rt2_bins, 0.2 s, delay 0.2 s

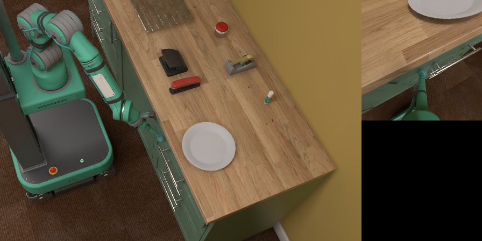R 432 -443 790, 52 -18 -83, -33 -94 0, 40. Camera 9 -1203 2485, 28 42 -87, 91 -40 10

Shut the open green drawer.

0 135 127 129 128 128 128 0
